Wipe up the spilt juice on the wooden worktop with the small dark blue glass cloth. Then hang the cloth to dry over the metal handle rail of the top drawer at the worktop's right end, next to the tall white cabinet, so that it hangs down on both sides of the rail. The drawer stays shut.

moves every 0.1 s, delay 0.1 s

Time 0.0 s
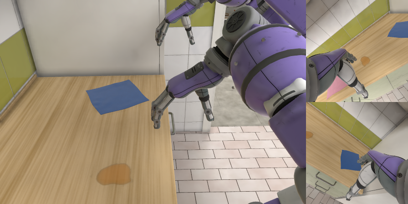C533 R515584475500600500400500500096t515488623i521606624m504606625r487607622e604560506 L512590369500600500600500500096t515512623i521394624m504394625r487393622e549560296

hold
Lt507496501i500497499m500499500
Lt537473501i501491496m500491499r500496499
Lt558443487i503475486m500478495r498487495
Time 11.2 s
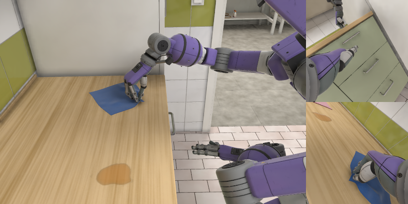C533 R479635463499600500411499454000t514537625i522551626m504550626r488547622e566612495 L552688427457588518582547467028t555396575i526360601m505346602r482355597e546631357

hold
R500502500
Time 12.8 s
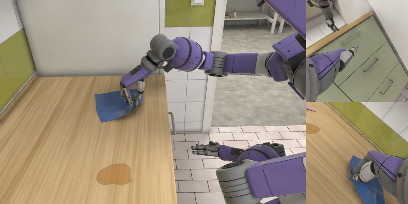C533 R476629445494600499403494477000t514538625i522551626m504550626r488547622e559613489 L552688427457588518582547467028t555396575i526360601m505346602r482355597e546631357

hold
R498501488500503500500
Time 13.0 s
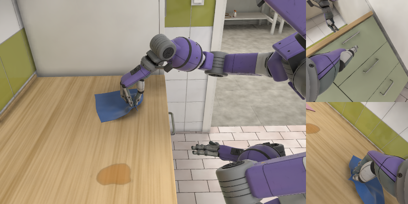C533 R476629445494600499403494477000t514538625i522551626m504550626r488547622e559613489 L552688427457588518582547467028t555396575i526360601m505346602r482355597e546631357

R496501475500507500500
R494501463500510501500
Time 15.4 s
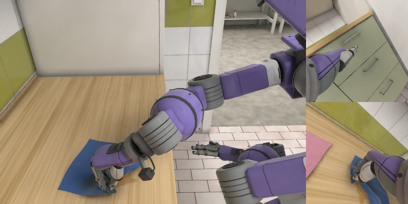C533 R465633357485599504404485524000t514538625i522550626m504550626r488547622e534601415 L552688427457588517582547467028t555396575i526360601m505346602r482355597e546631357

R510501476500492501500e501491493
R516500483500488501500e497494508
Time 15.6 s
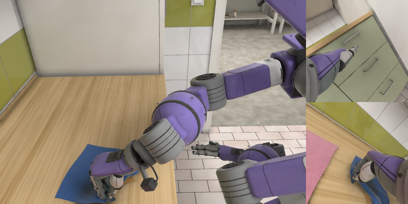C533 R466633351484599504404483521000t514538625i522550626m504550626r488547622e534598411 L552688427457588518582547467028t555396575i526360601m505346602r482355597e546631357

R522500490500485500500e494496522
R525500498499484500500e492495530
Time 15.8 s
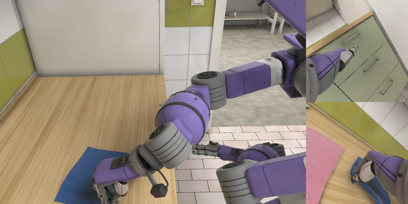C533 R469633347483598503402482512000t514538625i522550626m504550626r488547622e534597412 L552688427457588518582547467028t555396575i526360601m505346602r482355597e546631357

R527500502500484500500e493492533
R526500506500485499500e495496533
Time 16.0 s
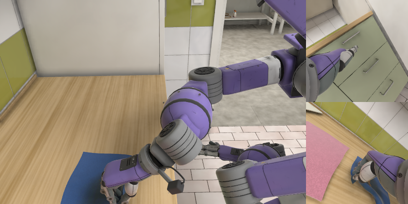C533 R474633346482598500402482501000t514538625i522550626m504550626r488547622e532596418 L552688427457588518582547467028t555396575i526360601m505346602r482355597e546631357

R525500509500485499500e496499530
R524500512500484498500
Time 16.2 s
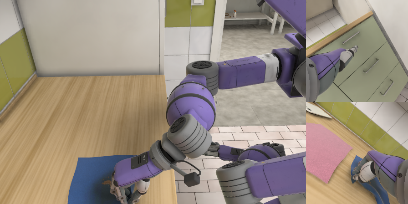C533 R480633347482598498402482490000t514538625i522550626m504550626r488547622e531594424 L552688427457588518582547467028t555396575i526360601m505346602r482355597e546631357

R521499515501484498500
R519499519501483497500
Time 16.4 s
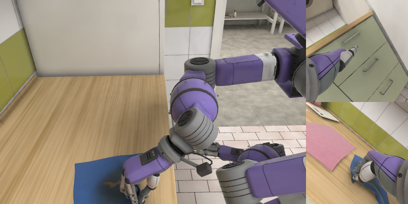C533 R485633349483598496404482478000t514538625i522550626m504550626r488547622e530594431 L552688427457588518582547467028t555396575i526360601m505346602r482355597e546631357

R517498522501483497500
R516498525501483498500
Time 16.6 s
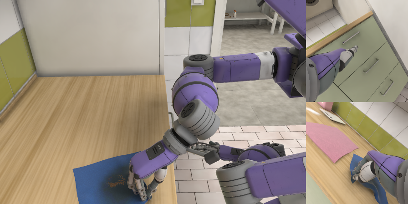C533 R490633353485599495407484466000t514538625i522550626m504550626r488547622e531595439 L552688427457588518582547467028t555396575i526360601m505346602r482355597e546631357

R515498525501483498500
R513498523501485498500
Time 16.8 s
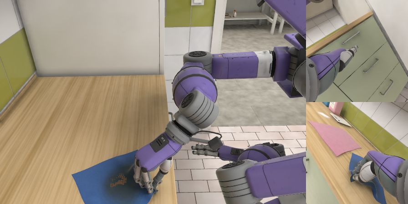C533 R493632358487599494412485455000t514538625i522550626m504550626r488547622e532595447 L552688427457588518582547467028t555396575i526360601m505346602r482355597e546631357

R512497520501487498500e508496530
R511492517501488498500e507492524
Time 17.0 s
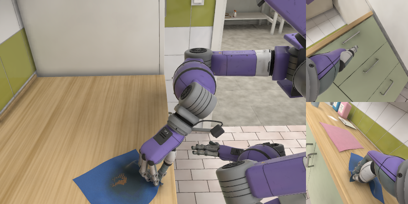C533 R496632363488599493418487445000t514538625i522550626m504550626r488547622e533595455 L552688427457588518582547467028t555396575i526360601m505346602r482355597e546631357

R509486515501489498500e506489519
R507477512501492498500
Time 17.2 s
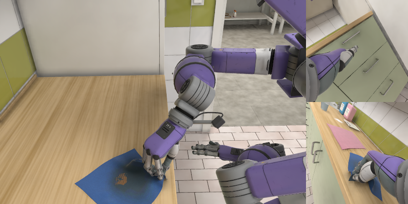C533 R499630367490599493423488438000t514538625i522550626m504550626r488547622e535594460 L552688427457588518582547467028t555396575i526360601m505346602r482355597e546631357

R505471509501495498500
R505467508501495498500
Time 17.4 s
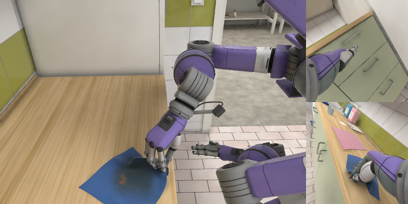C533 R500626370492599493427489433000t514538625i522550626m504550626r488547622e536591463 L552688427457588518582547467028t555396575i526360601m505346602r482355597e546631357

R505467508501495498500
R504467508501496499500
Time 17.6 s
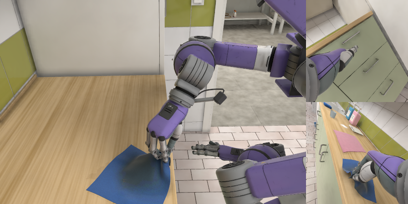C533 R502619371493600493429490430000t514538625i522550626m504550626r488547622e537588465 L552688427457588518582547467028t555396575i526360601m505346602r482355597e546631357

R504465507501496499500
R504465508502496498500e503478502
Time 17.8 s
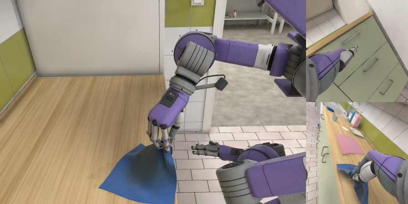C533 R503612373494600494432491428000t514538625i522550626m504550626r488547622e537584465 L552688427457588518582547467028t555396575i526360601m505346602r482355597e546631357

R504463510502496498500
R505464512501497499500e506477504
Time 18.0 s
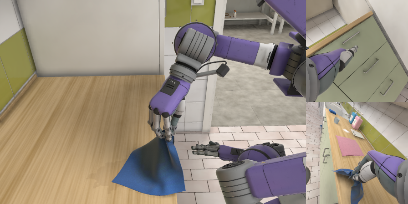C533 R504604375495600495434493425000t514538625i522550626m504550626r488547622e538580466 L552688427457588518582547467028t555396575i526360601m505346602r482355597e546631357

R506464515501497499500e508477507
R507464521501497499500
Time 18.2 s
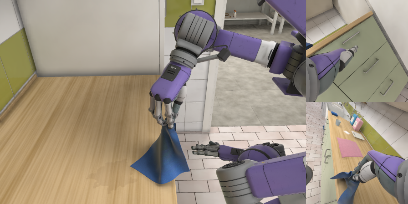C533 R505597377496600496436494424000t514538625i522550626m504550626r488547622e539575467 L552688427457588518582547467028t555396575i526360601m505346602r482355597e546631357

R509465527502497499500
R511468535502497498500
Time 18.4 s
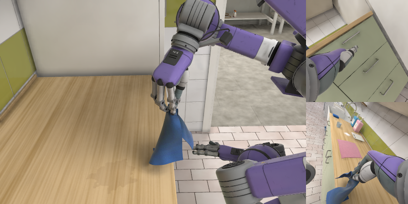C533 R506589381497600496437495422000t514538625i522550626m504550626r488547622e541571469 L552688427457588518582547467028t555396575i526360601m505346602r482355597e546631357

R512473540501497498500
R513479544501497499500
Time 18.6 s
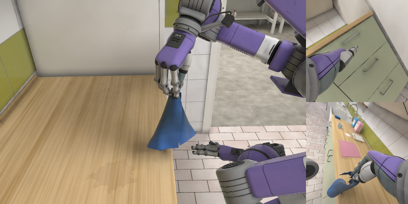C533 R509582389498600498439497421000t514538625i522550626m504550626r488547622e544569473 L552688427457588518582547467028t555396575i526360601m505346602r482355597e546631357

R514484548502498499500e523499530
R515489551e526503532
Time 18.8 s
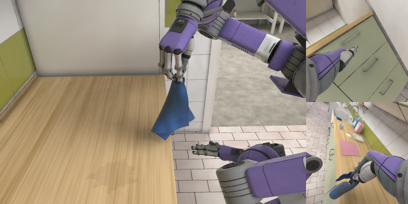C533 R511577398499600498441497419000t514538625i522550626m504550626r488547622e548568479 L552688427457588518582547467028t555396575i526360601m505346602r482355597e546631357

R514493553501499499500e527507531
R513496554501499499500e528508529
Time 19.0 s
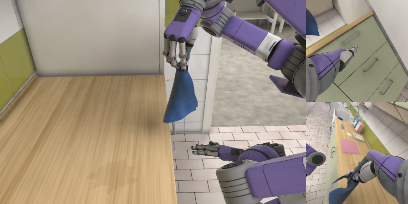C533 R515574409499600499442498419000t514538625i522550626m504550626r488547622e553569486 L552688427457588518582547467028t555396575i526360601m505346602r482355597e546631357

R513498554501499499500e530510528
R512500551501499499500e529510524
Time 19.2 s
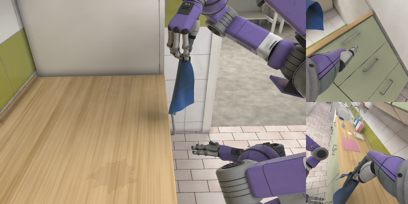C533 R518573421499600499442499418000t514538625i522550626m504550626r488547622e560571492 L552688427457588518582547467028t555396575i526360601m505346602r482355597e546631357

R510501548e526511520
R508501541e523509516
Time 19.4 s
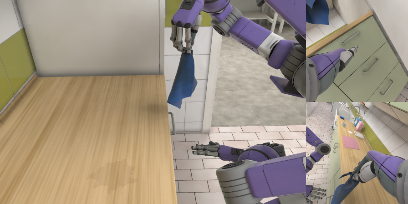C533 R521573432500600499443499418000t514538625i522550626m504550626r488547622e566573498 L552688427457588518582547467028t555396575i526360601m505346602r482355597e546631357

R507501536e523506514
R506501528e516504509
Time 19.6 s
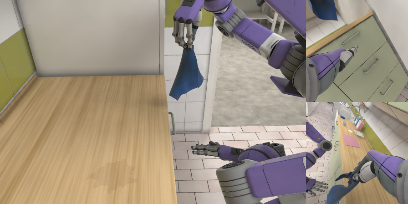C533 R522573441500600499443499418000t514538625i522550626m504550626r488547622e571575501 L552688427457588518582547467028t555396575i526360601m505346602r482355597e546631357

R505501522
R503501515
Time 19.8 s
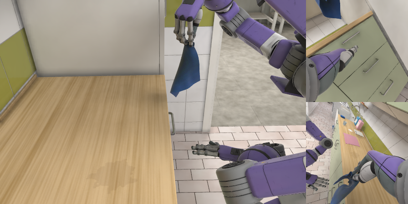C533 R524573447500600500443499418000t514538625i522550626m504550626r488547622e575576504 L552688427457588518582547467028t555396575i526360601m505346602r482355597e546631357

R501501509
hold
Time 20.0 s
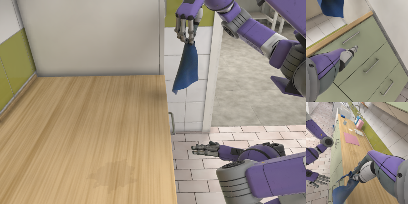C533 R525574451500600500443500418000t514538625i522550626m504550626r488547622e577577505 L552688427457588518582547467028t555396575i526360601m505346602r482355597e546631357

hold
hold
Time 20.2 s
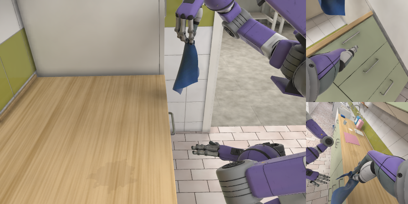C533 R525574452500600500443500418000t514538625i522550626m504550626r488547622e578577505 L552688427457588518582547467028t555396575i526360601m505346602r482355597e546631357

hold
R501500500
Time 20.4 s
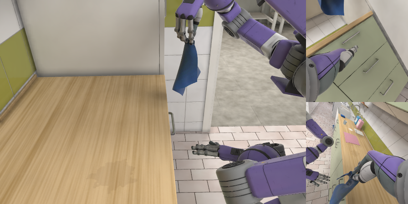C533 R525574452500600500443500418000t514538625i522550626m504550626r488547622e578577505 L552688427457588518582547467028t555396575i526360601m505346602r482355597e546631357

hold
hold
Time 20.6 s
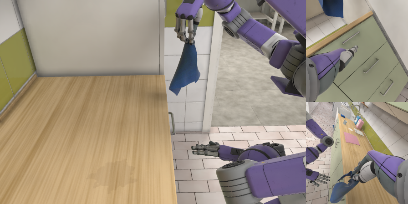C533 R525574452500600500443500418000t514538625i522550626m504550626r488547622e578577505 L552688427457588518582547467028t555396575i526360601m505346602r482355597e546631357

hold
hold
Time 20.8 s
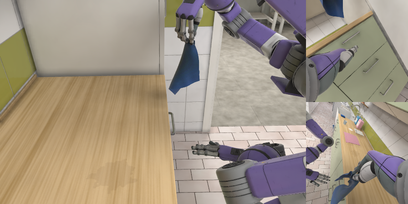C533 R525574452500600500443500418000t514538625i522550626m504550626r488547622e578577505 L552688427457588518582547467028t555396575i526360601m505346602r482355597e546631357

hold
hold
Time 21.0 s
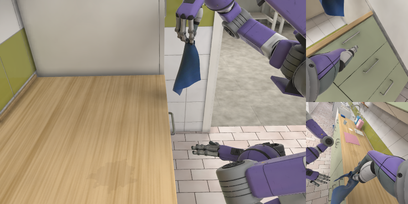C533 R525574452500600500443500418000t514538625i522550626m504550626r488547622e578577505 L552688427457588518582547467028t555396575i526360601m505346602r482355597e546631357

hold
hold
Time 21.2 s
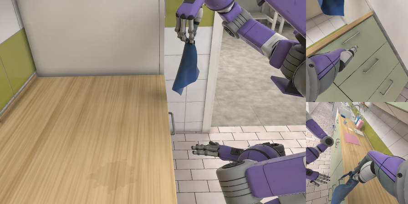C533 R525574452500600500443500418000t514538625i522550626m504550626r488547622e578577505 L552688427457588518582547467028t555396575i526360601m505346602r482355597e546631357

hold
hold
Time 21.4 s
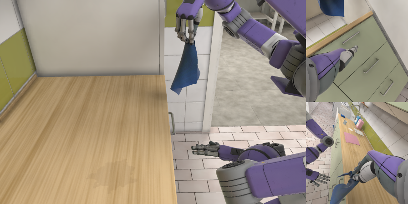C533 R525574452500600500443500418000t514538625i522550626m504550626r488547622e578577505 L552688427457588518582547467028t555396575i526360601m505346602r482355597e546631357

hold
hold
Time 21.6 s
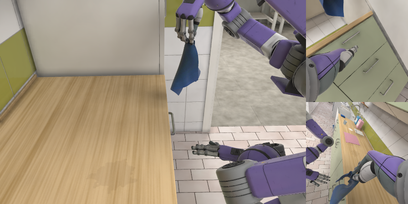C533 R525574452500600500443500418000t514538625i522550626m504550626r488547622e578577505 L552688427457588518582547467028t555396575i526360601m505346602r482355597e546631357

hold
hold
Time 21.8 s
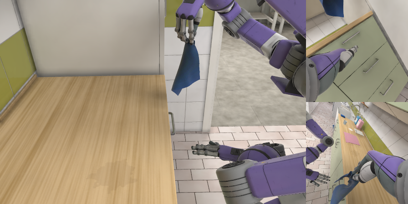C533 R525574452500600500443500418000t514538625i522550626m504550626r488547622e578577505 L552688427457588518582547467028t555396575i526360601m505346602r482355597e546631357

hold
hold
